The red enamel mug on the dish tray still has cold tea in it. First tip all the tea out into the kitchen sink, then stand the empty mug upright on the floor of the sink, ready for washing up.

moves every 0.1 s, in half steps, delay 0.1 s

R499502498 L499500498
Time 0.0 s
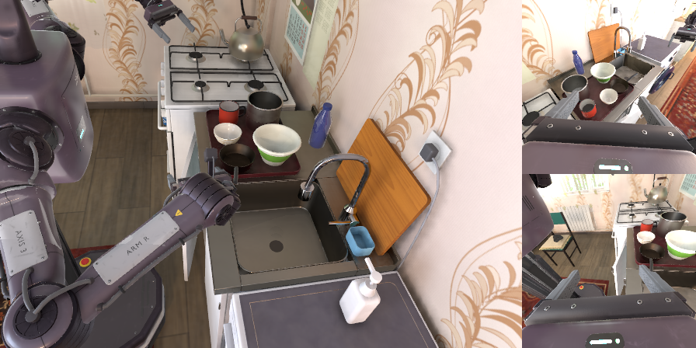C544 R477656407465545582593503538110e440634303 L448631553573547451441508419110e334606534

R497502495 L505512497500496502500
R496500491498500500500 L513530497501490504500
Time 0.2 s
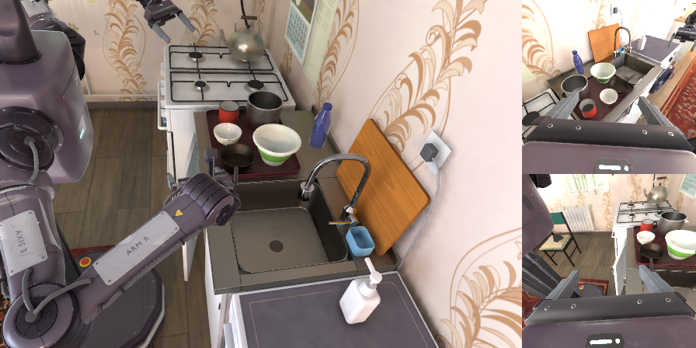C544 R477656407465546582593503538110e440634303 L448631553574547452442507419110e334606534

R496500484 L523548498502482509500
R494500482498502501500 L532564498501476511500
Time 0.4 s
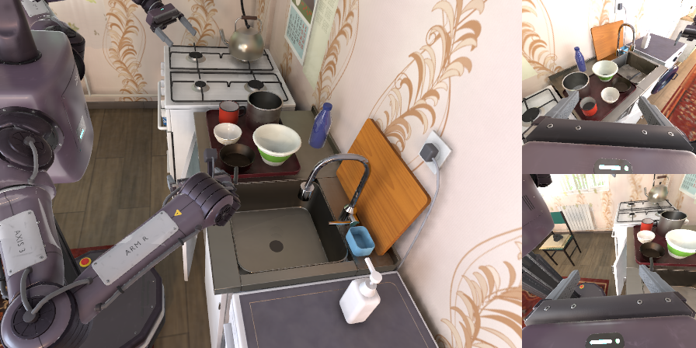C544 R477656406465546582593503538110e440634303 L450635553575549455446506416110e334607534

R495500480496502501500 L538576497501472513500
R495500478496502501500 L542584498501468515500
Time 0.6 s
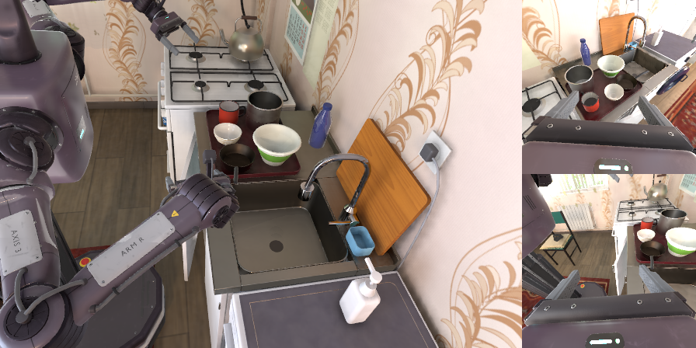C544 R476656404466547581593504537110e439633302 L454643553576553463454504411110e334608535

R496498476496502501500 L544586498500466516500
R494498476496502501500 L544584498500466516500e532512522
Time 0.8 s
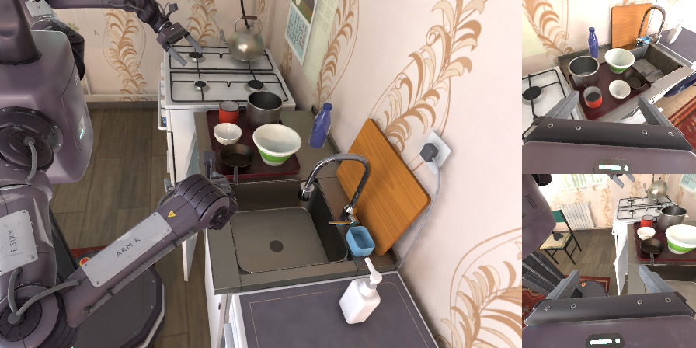C544 R476656402466548581593505536110e438631301 L459652553577558472465501406110e335609536

R492498475496502501500 L541584500502466515500e539514524
R492498475494502500500 L541582502502466515500e545514528
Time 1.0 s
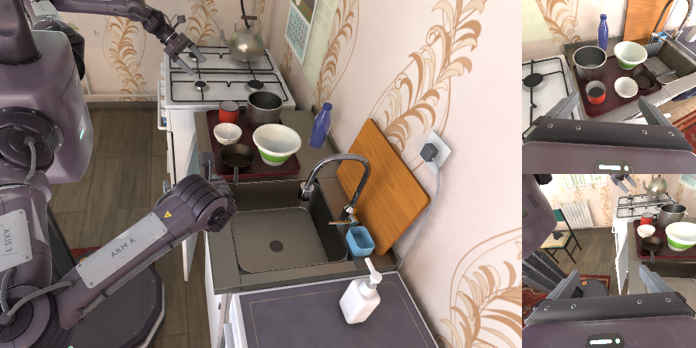C544 R476655399467550580594506535110e436630300 L464662553576562482477499403110e339611538

R491498477494502500500 L541580502501466515500
R493498480496502501500 L541576502501466515500
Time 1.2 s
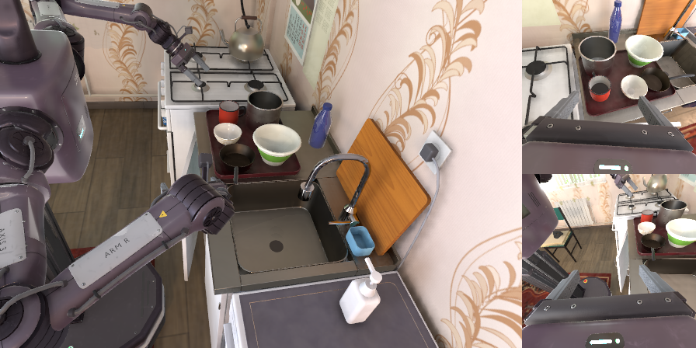C544 R475655396468552579594507534110e434628299 L469670554574567492490499400110e343612541

R495500480 L538570505502468515500
R494500482498500501500 L533560506502472515500
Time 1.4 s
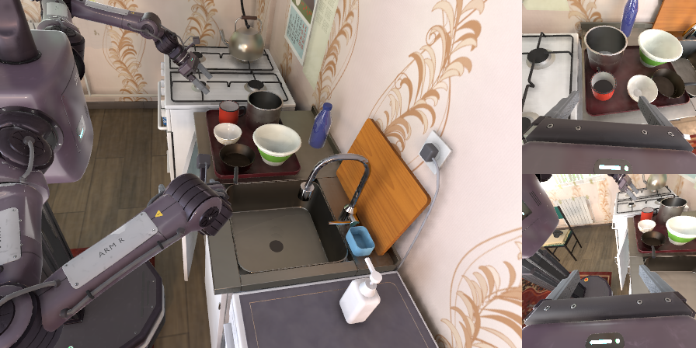C544 R475654394468553579594508533110e433626298 L474679554570571501503499400110e350613545

R493500486496500501500 L526548504501476513500
R495500488498502501500 L517534504500482508500
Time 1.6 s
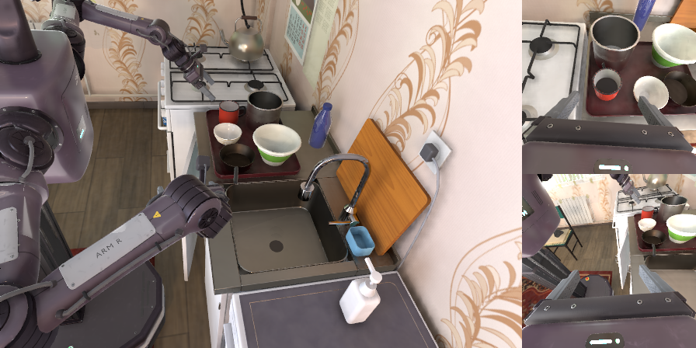C544 R474654393468553578594509533110e432626297 L478685555566575508513500401110e357615548

R494500492 L508520502501490504500
L502506500
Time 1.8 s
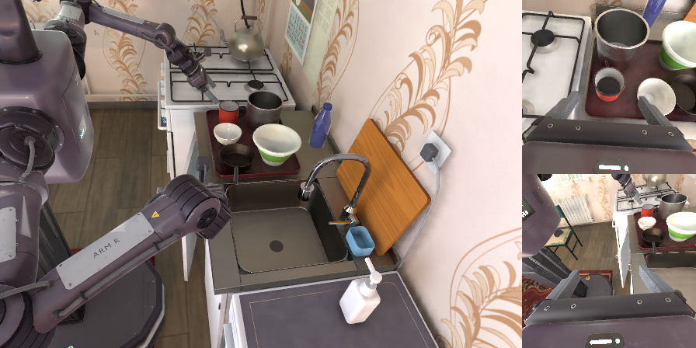C544 R474654392468554578594509532110e431625297 L480688556563576512519500402110e362617549

hold
L498500500500500500500
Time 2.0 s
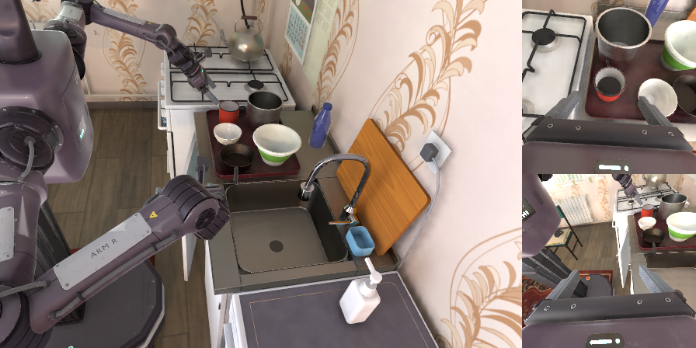C544 R474654392468554578594509532110e430624296 L480688556563577513520500402110e363617549

hold
hold
hold
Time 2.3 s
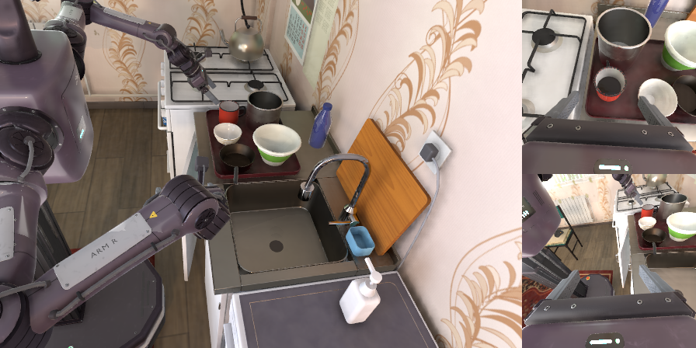C544 R474654392468554578594509532110e431624297 L480688556563577513520500402110e363617549

R497502497 L497502497
R495502497
hold
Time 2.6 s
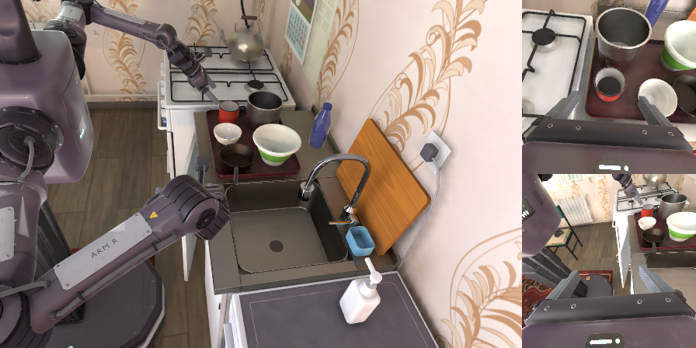C544 R474654391468554578594509532110e430624296 L480688556563577513520500402110e363617549

hold
R498502500 L500502500
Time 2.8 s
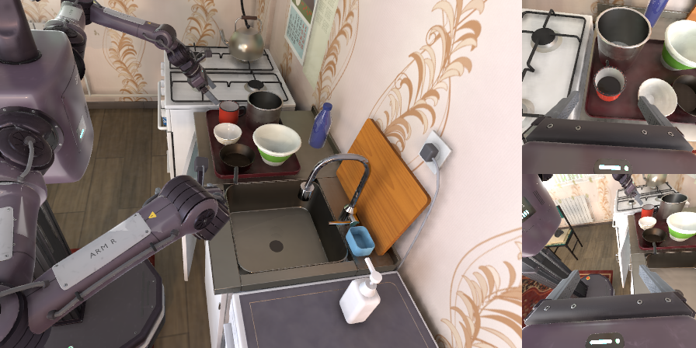C544 R473654391468554578594509532110e430624296 L480688556563577513520500402110e363617549

L508512500
L516524500
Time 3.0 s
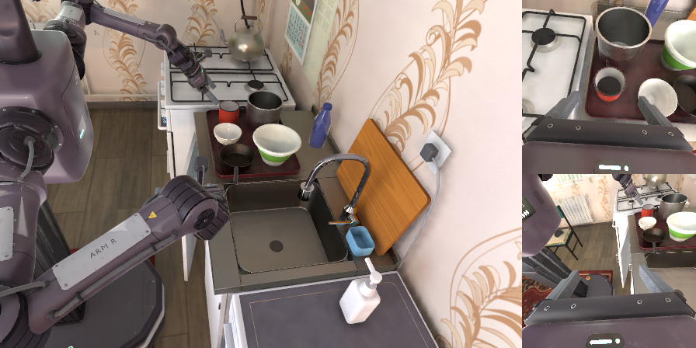C544 R474654391468554578594509532110e430624296 L480689556563577513520500402110e363617549

L526536502
L534544504
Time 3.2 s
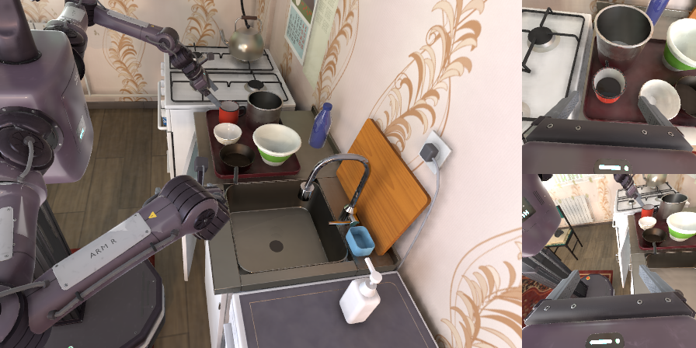C544 R474654391468554578594509532110e430624296 L482692556563577513520500402110e365618550

L538550505
L540552506
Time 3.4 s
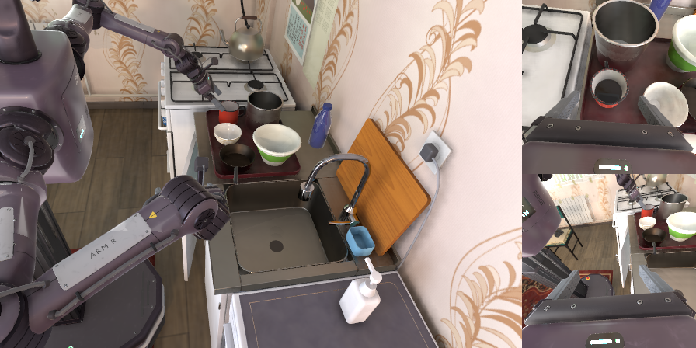C544 R474654391468554578594509532110e430624296 L487697557563577513520500402110e370620551

L536546505
L530538503
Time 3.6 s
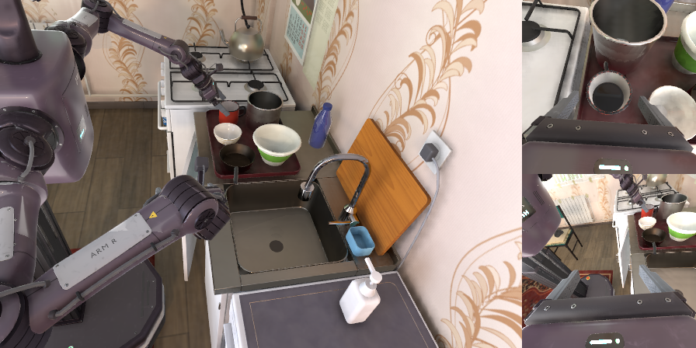C544 R474654391468554578594509532110e430624296 L492703557563577513520500402110e376622551

L520528503
L514520501
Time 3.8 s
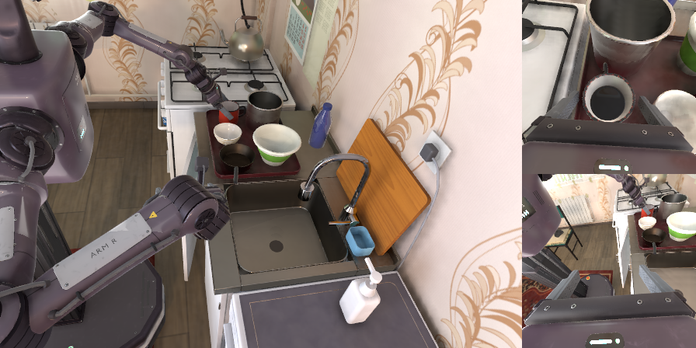C544 R474654391468554578594509532110e430624296 L495707558563577513520500402110e380625551

L506510501
L500504500
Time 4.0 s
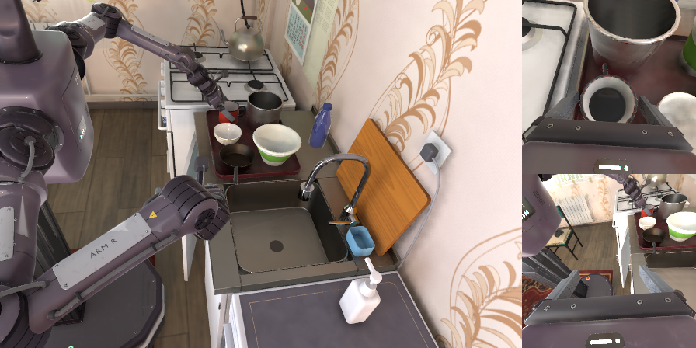C544 R474654391468554578594509532110e430624296 L496709558563577513520500402110e382626551

hold
L499500498500500500460
L498500500500500500460
L498500500500500500460
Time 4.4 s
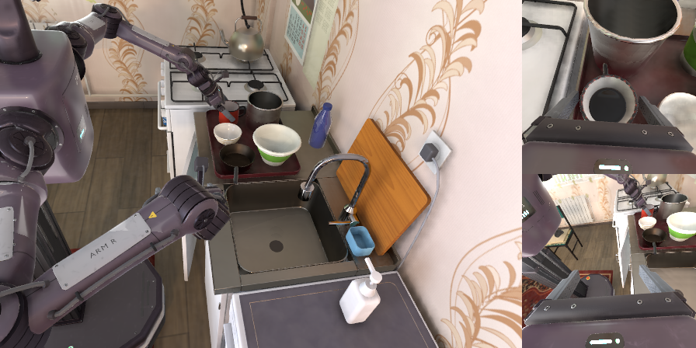C544 R474654391468554578594509532110e430624296 L496709558563577513520500402110e383626551

hold
L498502500500500500460
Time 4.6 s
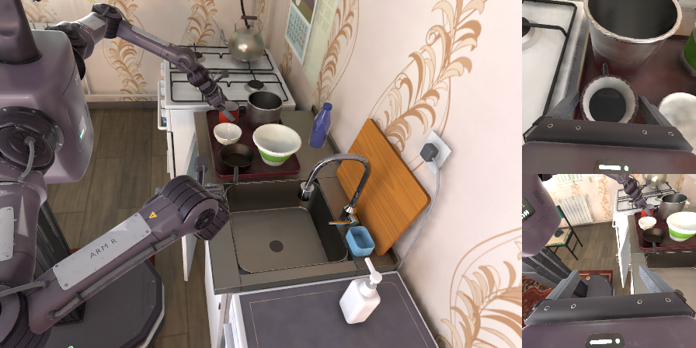C544 R474654391468554578594509532110e430624296 L496709558563577513520500402100e383626551

L499502498500500500460
L499502498500500500460
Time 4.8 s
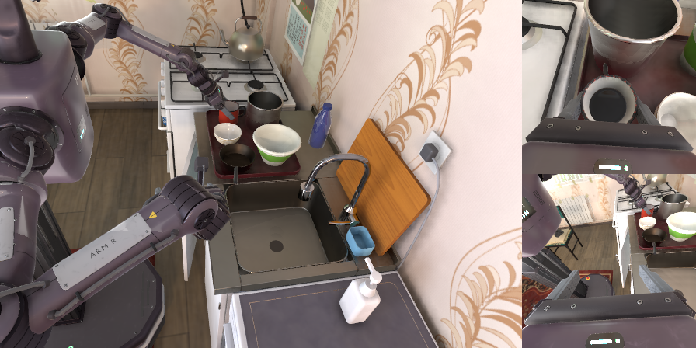C544 R474654391468554578594509532110e430624296 L496709558563577513520500402083e383626551

L499502498500500500490
L496498499500500500490
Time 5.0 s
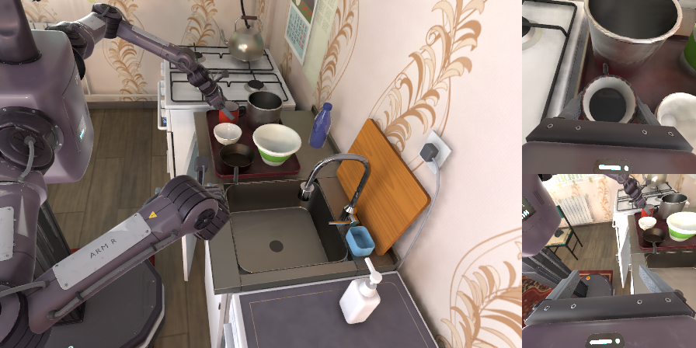C544 R474654391468554578594509532110e430624296 L496709558563577513520500402082e383626551

L490486498500500500490
L482468498
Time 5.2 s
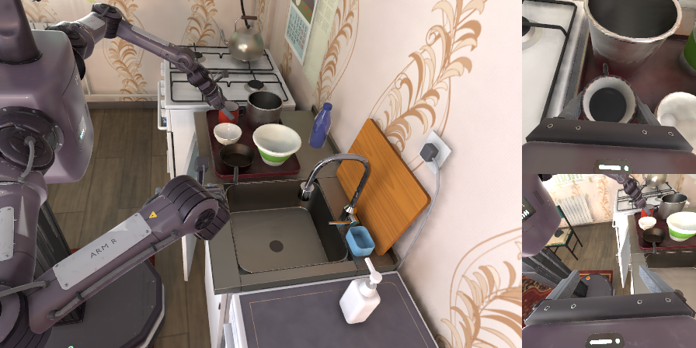C544 R474654391468554578594509532110e430624296 L496709558562577513520500402082e383626551

L472446497
L463432491
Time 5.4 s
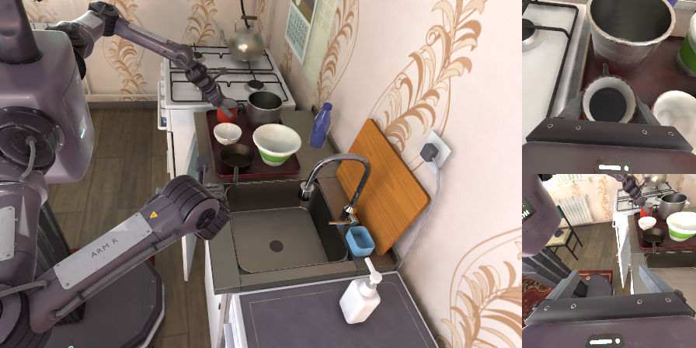C544 R474654392468554578594509532110e430624296 L494704558562577513520500402082e380625551

L460422480
L462420464500504498500
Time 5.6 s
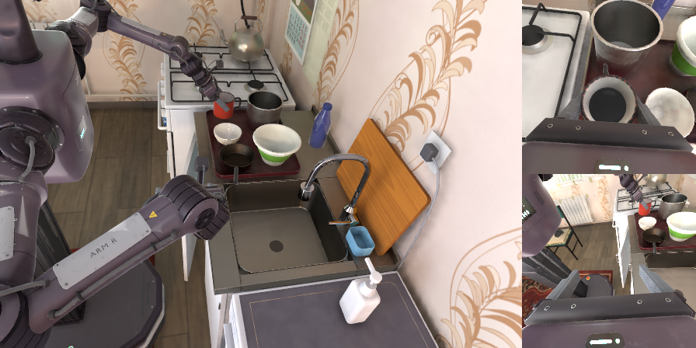C544 R474654391468554578594509532110e430624296 L489696557563577513520500402082e375622551

L476430440500508500500
L491444419500510500500
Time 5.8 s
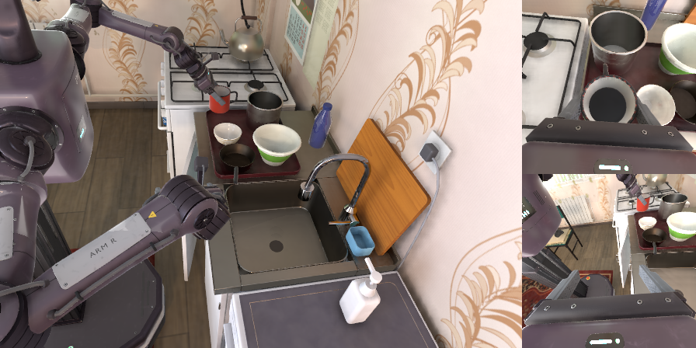C544 R473654391468554578594509532110e430624296 L485688552563577512518500402082e369619551

L507460407500512500500
L516472401500512500500
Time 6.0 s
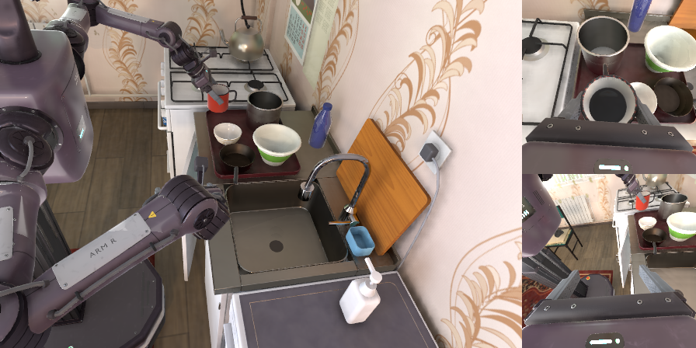C544 R473654391468554578594509532110e430624296 L485682543563577509514500401082e368618550

L523482399500512500500
L526488401500512500500
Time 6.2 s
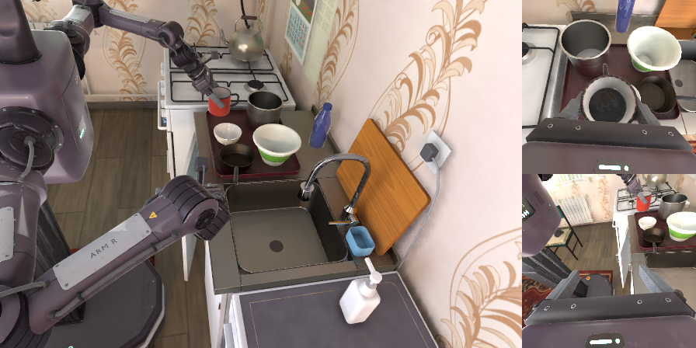C544 R474654391468554578594509532110e430624296 L488679531564577506510500400082e371619551

L526492410500512498500
L524494419499510498500e561506496
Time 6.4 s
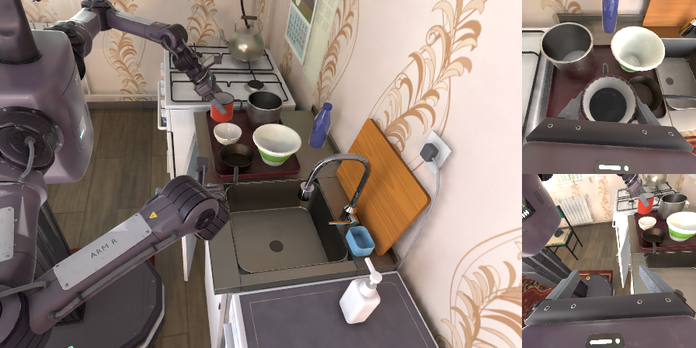C544 R474654391468554578594509532110e430624296 L491678521564577504505501400082e378621551

L518496436498508500500
L513496454
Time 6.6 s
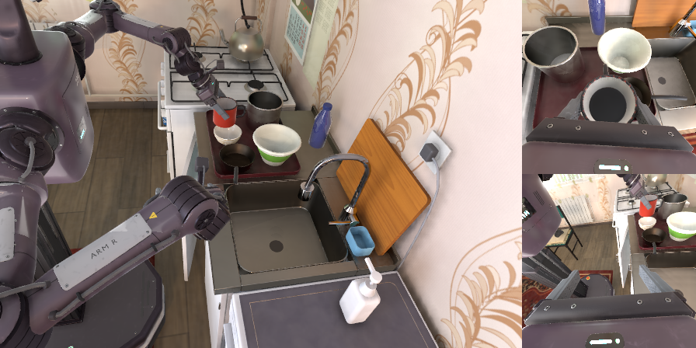C544 R474654391468554578594509532110e430624296 L494678512564577501502500400082e384622551

L506500477500502500500
hold
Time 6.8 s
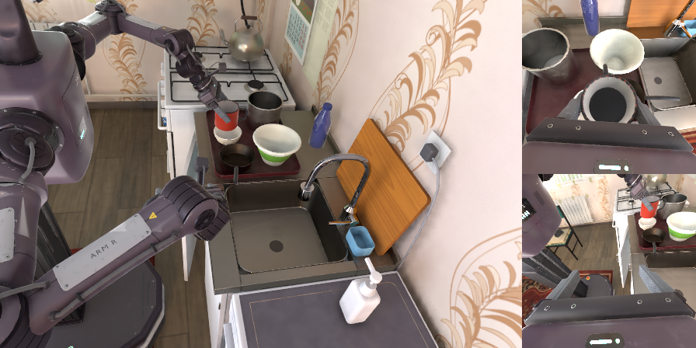C544 R474654391468554578594509532110e430624296 L496677508564577500500500400082e389622551

hold
hold
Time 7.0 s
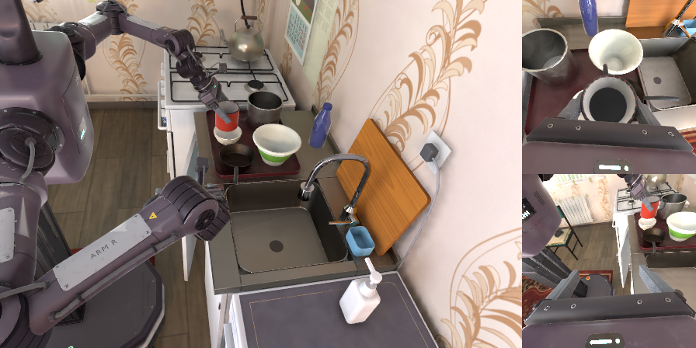C544 R474654391468554578594509532110e430624296 L496677508564577500500500400082e390622551

hold
hold
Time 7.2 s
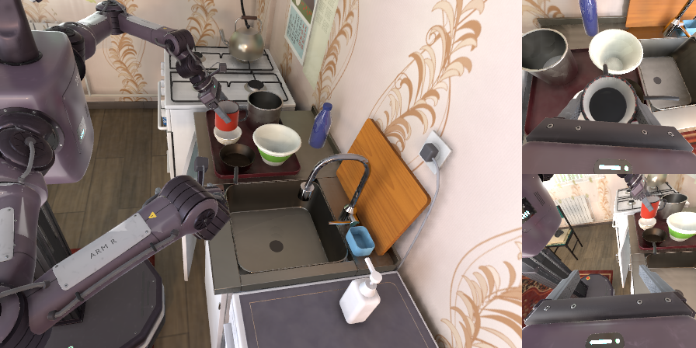C544 R474654391468554578594509532110e430624296 L496677508564577500500500400082e389622551

L501500488
L507498473500504500500
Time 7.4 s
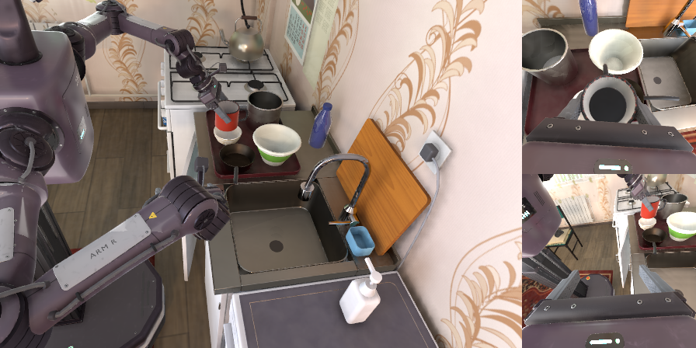C544 R474654391468554578594509532110e430624296 L496678508564577500500500400082e389622551

L514496450500506498500
L519494431500506498500
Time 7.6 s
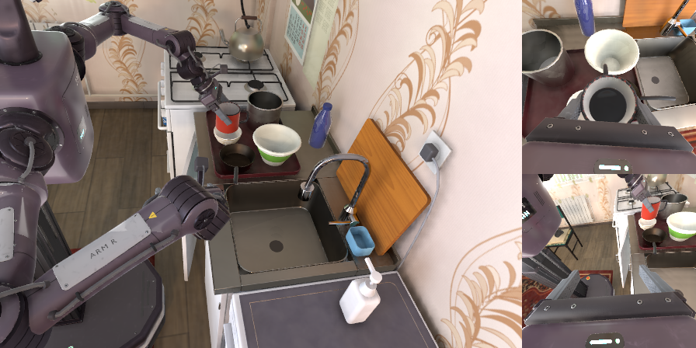C544 R474654391468554578594509532110e430624296 L497677504564577499498500400082e392623550

L526494414500508500500
L530494404500510500500
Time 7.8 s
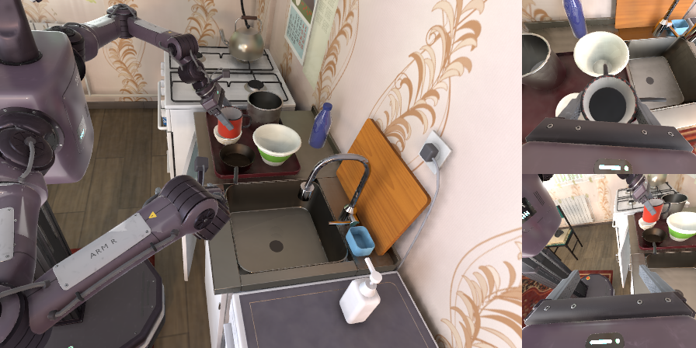C544 R474654391468554578594509532110e430625296 L500677495564577497496500400082e398624549

L531498400500510500500e592498461
L531500400500508500500
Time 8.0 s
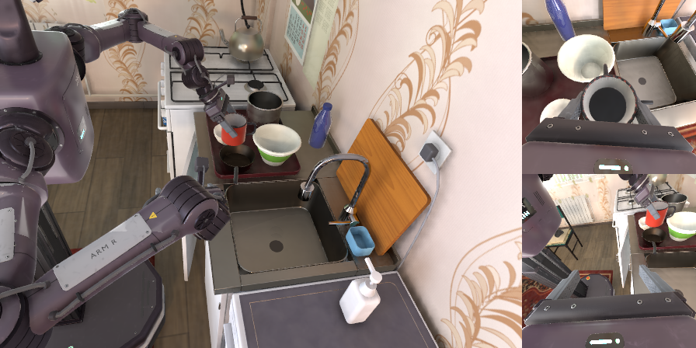C544 R474654391468554578594509532110e430625296 L504676484564577495492500400082e408625546

L532500403500508498500
L532504403500508498500
